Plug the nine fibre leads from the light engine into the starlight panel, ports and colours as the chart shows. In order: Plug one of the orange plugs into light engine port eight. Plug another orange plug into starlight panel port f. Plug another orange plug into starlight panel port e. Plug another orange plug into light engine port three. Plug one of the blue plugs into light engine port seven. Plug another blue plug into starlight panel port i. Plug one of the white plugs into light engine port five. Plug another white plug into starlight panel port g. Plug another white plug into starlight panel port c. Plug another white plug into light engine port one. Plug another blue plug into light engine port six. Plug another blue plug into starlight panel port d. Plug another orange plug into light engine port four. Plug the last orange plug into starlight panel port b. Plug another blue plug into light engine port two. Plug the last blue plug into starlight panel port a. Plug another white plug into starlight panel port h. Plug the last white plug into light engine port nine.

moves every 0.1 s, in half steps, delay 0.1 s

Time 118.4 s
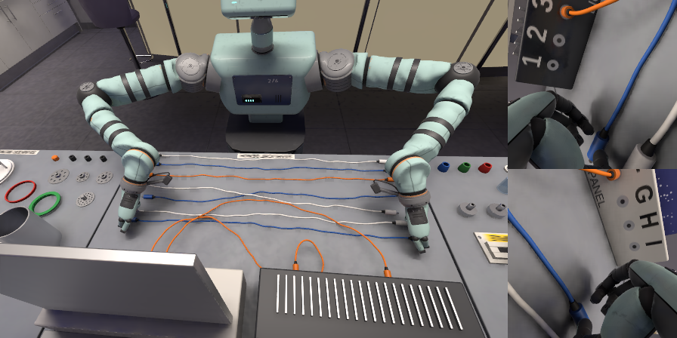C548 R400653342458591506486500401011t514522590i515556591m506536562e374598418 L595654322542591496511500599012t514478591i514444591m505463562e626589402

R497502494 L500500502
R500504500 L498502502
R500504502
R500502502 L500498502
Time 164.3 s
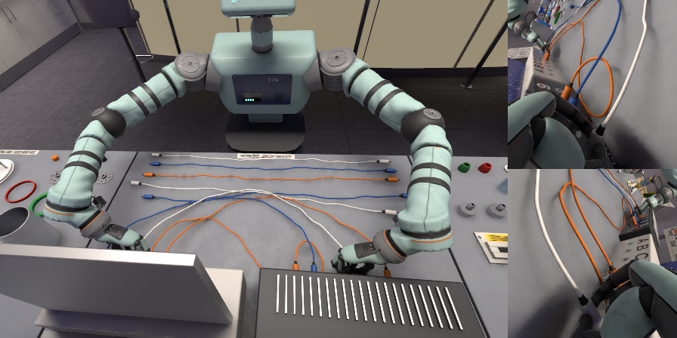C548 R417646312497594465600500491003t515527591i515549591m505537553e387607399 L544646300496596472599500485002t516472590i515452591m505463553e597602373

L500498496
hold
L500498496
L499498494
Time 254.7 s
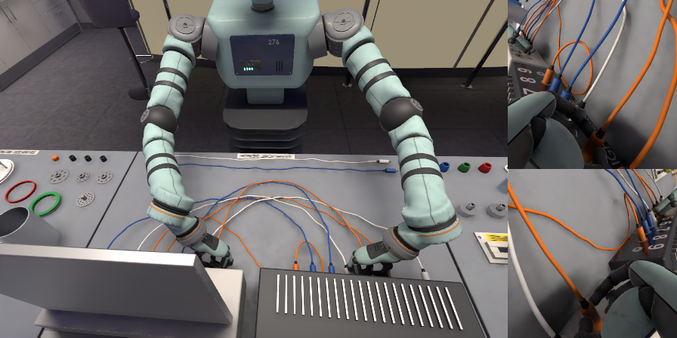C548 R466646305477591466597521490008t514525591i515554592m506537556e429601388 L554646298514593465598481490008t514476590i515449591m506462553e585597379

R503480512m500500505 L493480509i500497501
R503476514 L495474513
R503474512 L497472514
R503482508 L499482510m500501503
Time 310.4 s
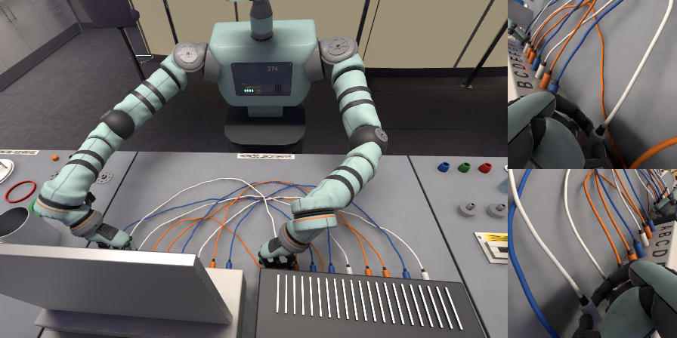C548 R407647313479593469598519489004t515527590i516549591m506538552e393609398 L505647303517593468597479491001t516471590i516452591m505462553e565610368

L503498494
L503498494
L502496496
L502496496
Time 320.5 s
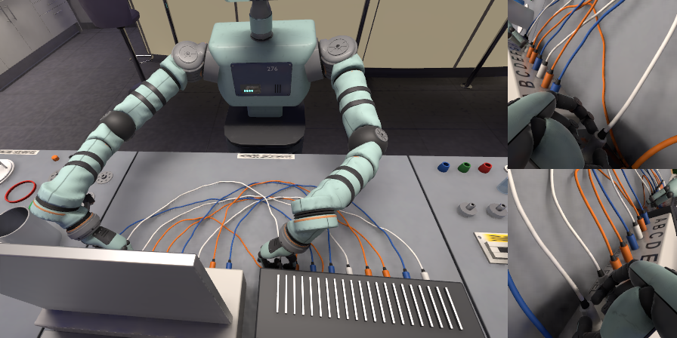C548 R407644310478592468597519485009t515525591i514557591m505536562e393608398 L505644304517593468597479491009t514477590i518447591m505463558e566609368

R512460523i500501501 L496460524i497499500
R508472515i500497500 L496472519m500500502
R503488506i501495499
R500496502 Li499500500m500500501
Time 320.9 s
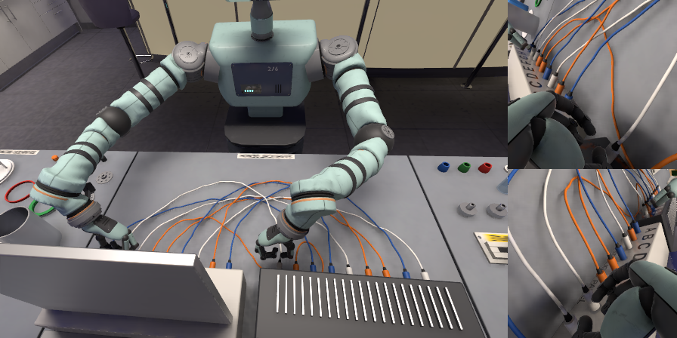C548 R409638314477592468597519485010t515525591i514558592m505536562e391606400 L504638307517593468597479491008t515475590i515446591m505464562e568607368

hold
R502494504t499495500i499503500 L504496504t500503500i499497500
R503484514t499490501i499509500 L509484513t499509501i499491500
R503474526t498486501i498514500 L517472524t498514502i498486500
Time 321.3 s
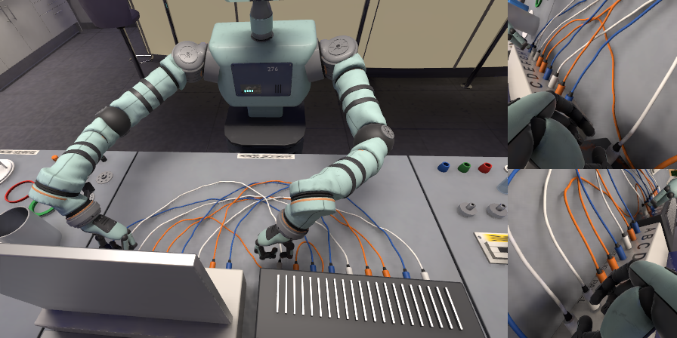C548 R409638314477592468597519485011t514523591i514556592m505536562e390606400 L504638308517593468597479491010t514477590i514445591m505464562e569607368

R503468532t499484506i499517506 L523468530t498516505i498483505
R503464534t499484510i499518512 L529466529t499516509i499482511
R503466534t500483512i500516512 L535468531t500516512i500482513
R503468534t500483507i500512506 L540470534t501518508i501487508
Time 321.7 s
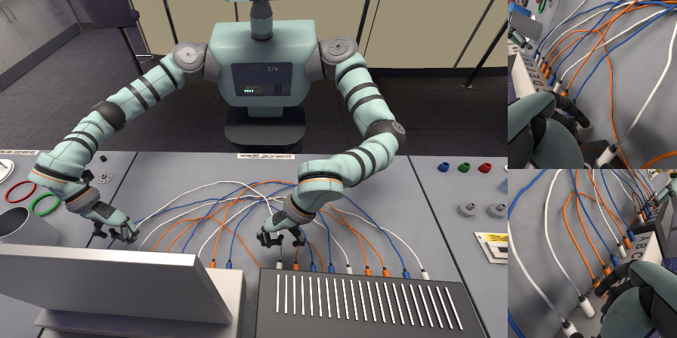C548 R409631320477592468597519485040t513505599i512578601m505536562e384603406 L509631314517593468597479491039t513495597i512423600m505464562e578605369

R503474534 L546474536t501512504i501494502
R502478536i500505499 L548476535t500506500i500497499
R502478536t499497500 L554478533t499503499
R502480536 L559478530
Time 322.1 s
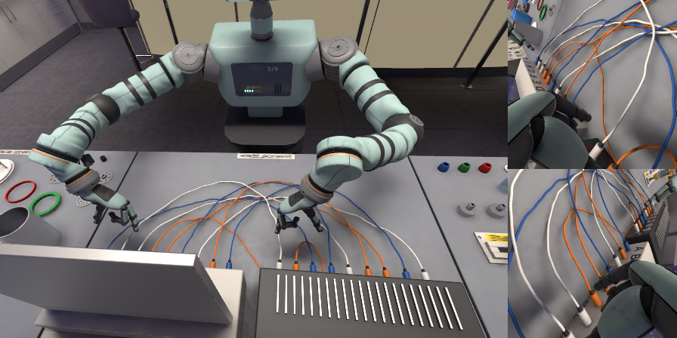C548 R409626328477592468597519485059t513491603i513588604m505536562e380601411 L519626321517593468597479491057t513509604i513415605m505464562e590603373

R502480536t500499500 L564480532
R501480534 L564478534
R503482532 L567480531
R503482530 L571482529
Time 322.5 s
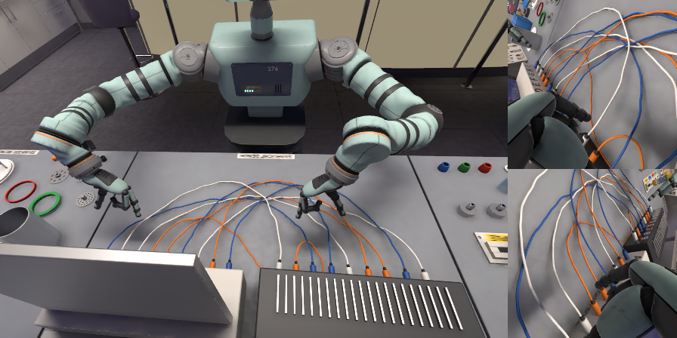C548 R409622335477592468597519485061t513489603i513589603m505536562e376598417 L532622328517593468597480491060t513511603i513414605m505464562e603601380

R503486530 L573486527
R505488528 L573488525
R502490524 L574488519
R502492520 L574490517
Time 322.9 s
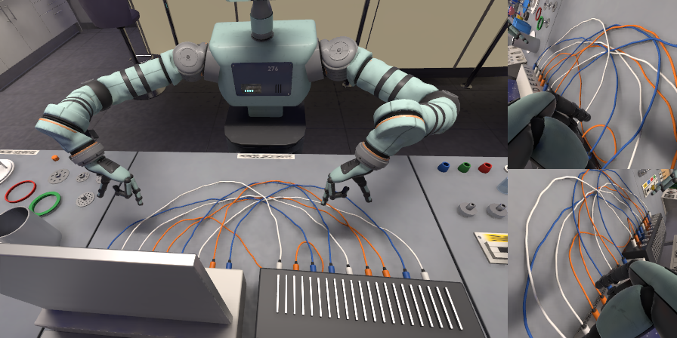C548 R410620341477592468597519485061t513489603i513589603m505536562e373596422 L548619334516593468597480491060t512511603i513413605m505464562e615598390

R502492518 L570494515e534496539
R502494518 L564496516
R501496514 L556496514
R501496512 L547496511
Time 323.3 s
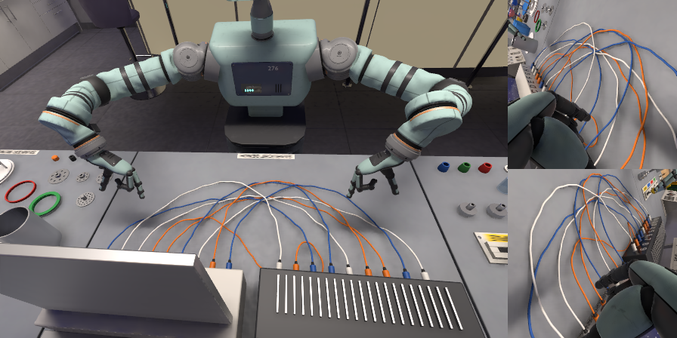C548 R410619345477592468597519485061t513489603i513589603m505536562e372594425 L563618337516593468597480491060t512511603i513413604m505464562e623596399

L529496505
hold
hold
hold
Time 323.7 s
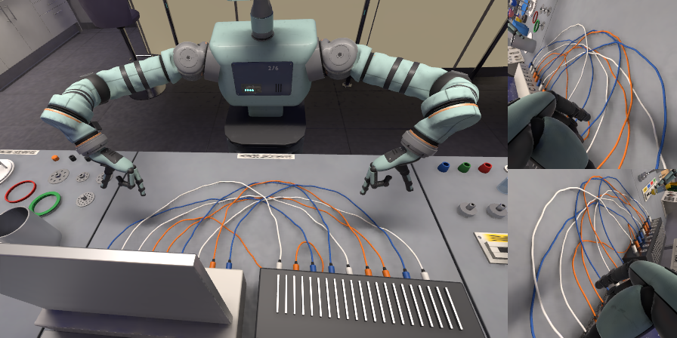C548 R410619346477592468597519485061t513489603i513589603m505536562e372594425 L568618338517593468597480491060t512511603i513413604m505464562e624595401

hold
R500496504
L500498504
R498496504
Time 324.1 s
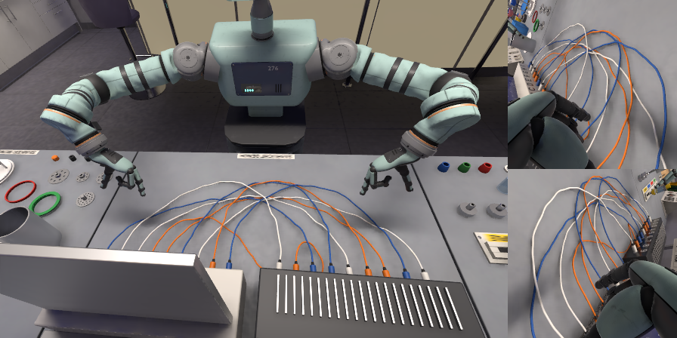C548 R410619346477592468597519485061t513489603i513589603m505536562e372594425 L568618338517593468597479491060t512511603i513413604m505464562e624595401

hold
hold
hold
hold
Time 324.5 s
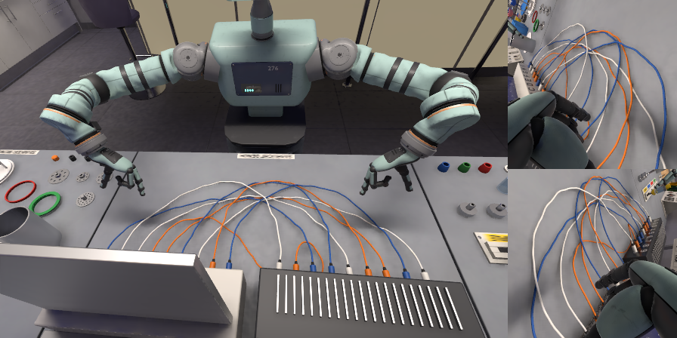C548 R410619346477592468597519485061t513489603i513589603m505536562e372594426 L568618338517593468597479491060t512511603i513413604m505464562e624595401

hold
hold
hold
hold
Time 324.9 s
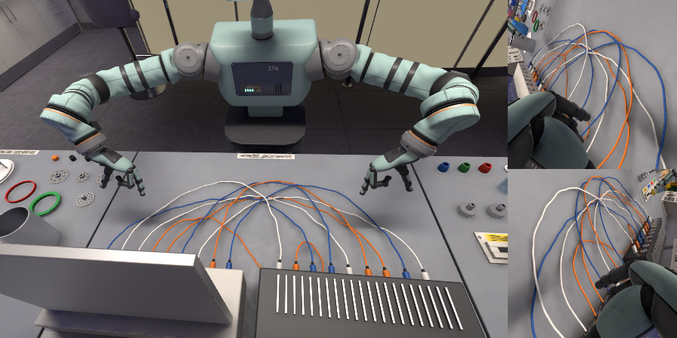C548 R410619346477592468597519485061t513489603i513589603m505536562e372594426 L568618338517593468597479491060t512511603i513413604m505464562e624595401

hold
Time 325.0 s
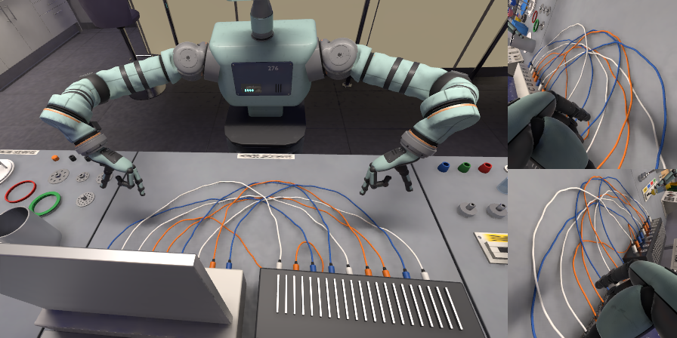C548 R410619346477592468597519485061t513489603i513589603m505536562e372594426 L568618338517593468597479491060t512511603i513413604m505464562e624595401

hold
hold
hold
hold
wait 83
done
